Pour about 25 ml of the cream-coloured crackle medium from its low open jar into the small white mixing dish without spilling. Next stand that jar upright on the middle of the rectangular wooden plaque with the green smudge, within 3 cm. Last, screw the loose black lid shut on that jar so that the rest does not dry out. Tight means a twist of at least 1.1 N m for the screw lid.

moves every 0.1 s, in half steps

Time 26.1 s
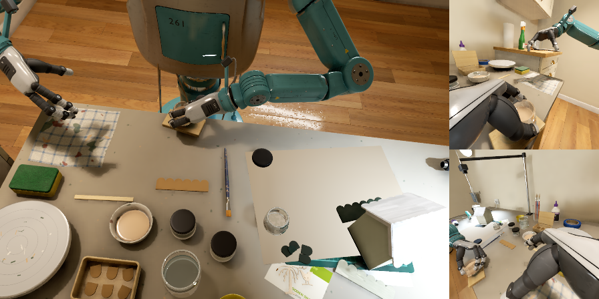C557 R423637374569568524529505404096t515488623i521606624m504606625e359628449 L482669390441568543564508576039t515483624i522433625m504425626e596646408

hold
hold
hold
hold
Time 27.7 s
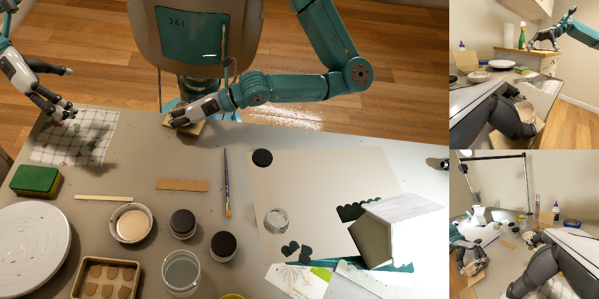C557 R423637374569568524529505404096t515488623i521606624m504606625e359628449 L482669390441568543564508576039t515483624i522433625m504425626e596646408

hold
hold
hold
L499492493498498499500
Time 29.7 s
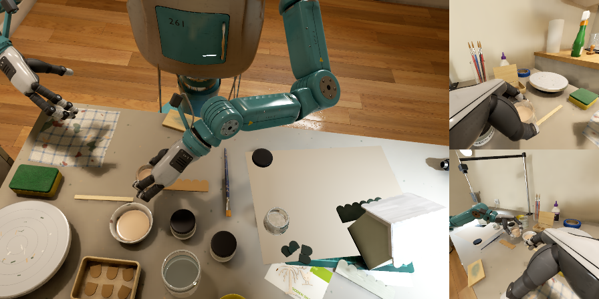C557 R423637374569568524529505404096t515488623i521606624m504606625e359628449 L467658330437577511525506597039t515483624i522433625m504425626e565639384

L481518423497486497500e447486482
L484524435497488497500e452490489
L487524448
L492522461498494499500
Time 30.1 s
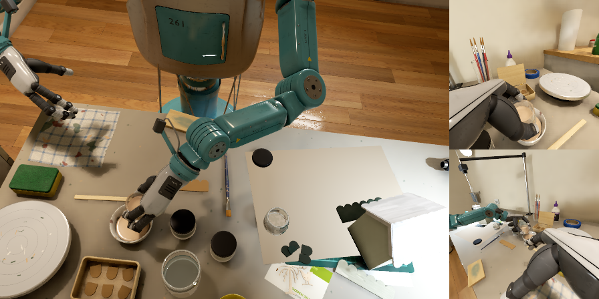C557 R423637374569568524529505404096t515488623i521606624m504606625e359628449 L463662316437578506518507598038t515482624i522433625m504425626e555636381

L495516473
L496508485
hold
hold
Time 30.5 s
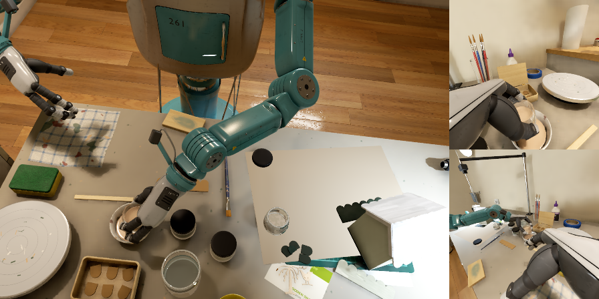C557 R423637374569568524529505404096t515488623i521606624m504606625e359628449 L462664312437578505516507598038t515482624i522433625m504425626e551636381

hold
hold
hold
hold
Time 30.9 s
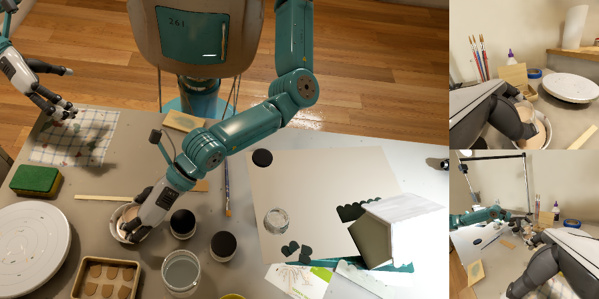C557 R423637374569568524529505404096t515488623i521606624m504606625e359628449 L462664312437578505516507598038t515482624i522433625m504425626e552636381

hold
hold
hold
hold
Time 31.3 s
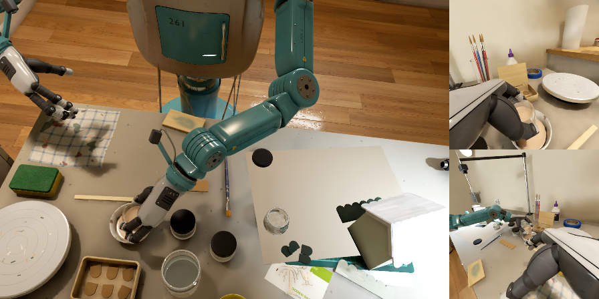C557 R423637374569568524529505404096t515488623i521606624m504606625e359628449 L462664312437578505516507598038t515482624i522433625m504425626e552636381

hold
hold
L500500500499500497500
L499500497498500486500
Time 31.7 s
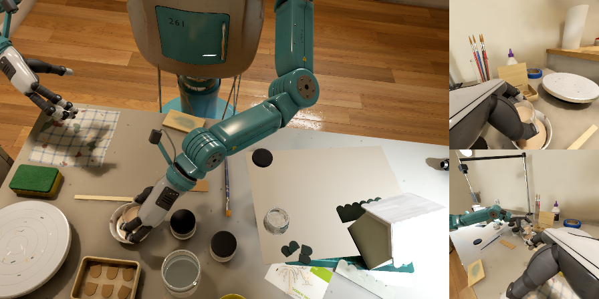C557 R423637374569568524529505404096t515488623i521606624m504606625e359628449 L462664312438578504516507598038t515482624i522433625m504425626e552636381

L499502497497500474500
L501502498495500469500
L502500501495500467500
L500498500495500467500
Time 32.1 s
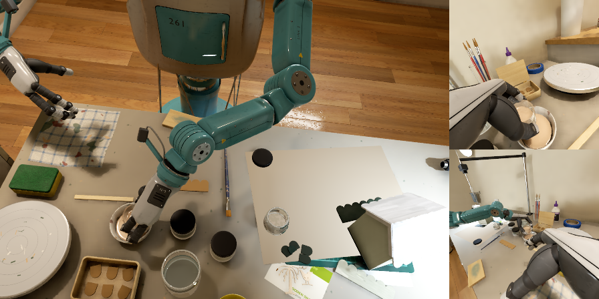C557 R423637374569568525529505404096t515488623i521606624m504606625e359628449 L463665311455589502518507598038t515482624i522433625m504425626e547631379

L500498500495500467500
L500498500495500467500
L500500500495500467500
L500500500495500467500
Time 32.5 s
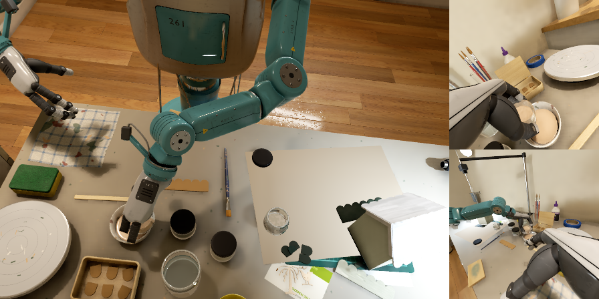C557 R423637374569568525529505404096t515488623i521606624m504606625e359628449 L464666311477597499519506598038t515482624i522433625m504425626e540625377

L500498500495500467500
L497500501495500467500e457462498
L497500501495500467500
L498500499495500467500e449460505
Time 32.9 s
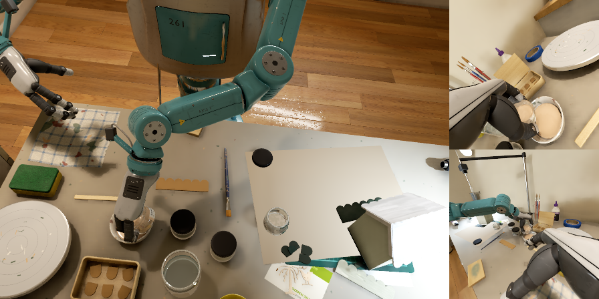C557 R423637374569568525529505404096t515488623i521606624m504606625e359628449 L465666311501600495521504598038t515482624i522433625m504425626e531618377

L497500501496500470500
L498498499498500481500
Le488490503
hold
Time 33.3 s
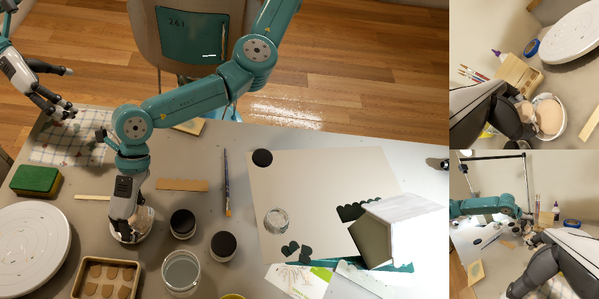C557 R423637374569568525529505404096t515488623i521606624m504606625e359628449 L465666311515599494521503598038t515482624i522433625m504425626e523614379

hold
hold
hold
hold
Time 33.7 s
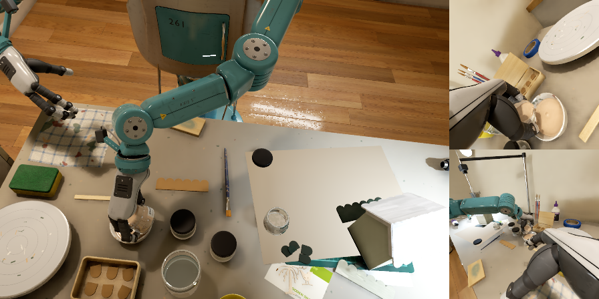C557 R423637374569568524529505404096t515488623i521606624m504606625e359628449 L465666311515599494521503598038t515482624i522433625m504425626e524614379

hold
hold
hold
hold
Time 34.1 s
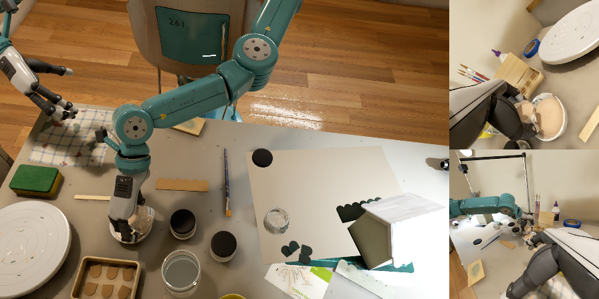C557 R423637374569568524529505404096t515488623i521606624m504606625e359628449 L465666311515599494521503598038t515482624i522433625m504425626e524614379

hold
hold
hold
hold
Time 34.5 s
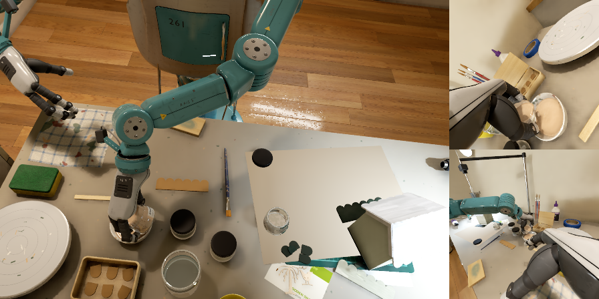C557 R423637374569568524529505404096t515488623i521606624m504606625e359628449 L465666311515599494521503598038t515482624i522433625m504425626e524614379

hold
hold
L500500500499500502500
L502498501502500514500
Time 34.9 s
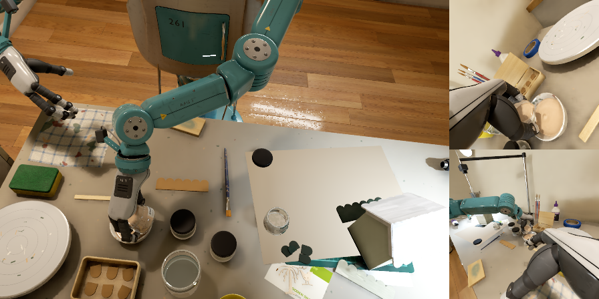C557 R423637374569568524529505404096t515488623i521606624m504606625e359628449 L465666311515599494521503598038t515482624i522433625m504425626e524614378

L502498501504500529500
L503498499505500537500
L503500499504500539500
L502500501506500538500
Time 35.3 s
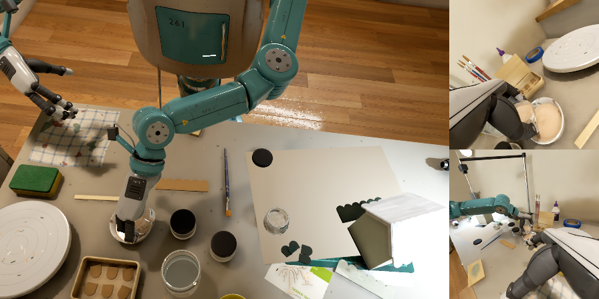C557 R423637374569568524529505404096t515488623i521606624m504606625e359628449 L464666311491600496520505598038t515482624i522433625m504425626e536618376

L502500501506500538500
L500500500506500538500t502470492i499517495m501514496
L500502500506500538500e544526505
L500500500505500537500
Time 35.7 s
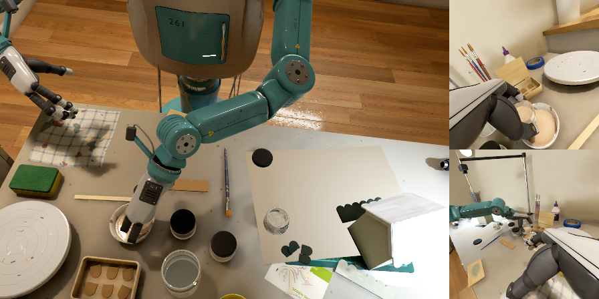C557 R423637374569568524529505404096t515488623i521606624m504606625e359628449 L463665311464593501519506598038t515482624i522434625m504425626e546624376

L500500500505500537500
L498500499505500537500
L498500499506500536500
L500498500502500523500
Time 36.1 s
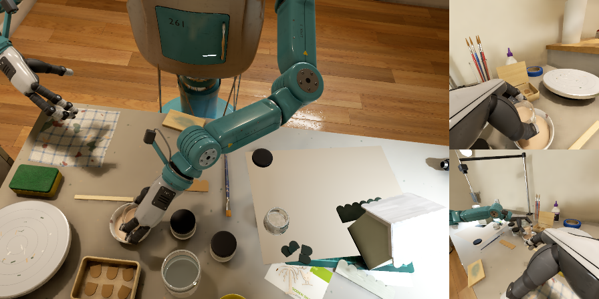C557 R423637374569568524529505404096t515488623i521606624m504606625e359628449 L462665311441581504517507598038t515482624i522434625m504425626e552630378

hold
hold
hold
hold
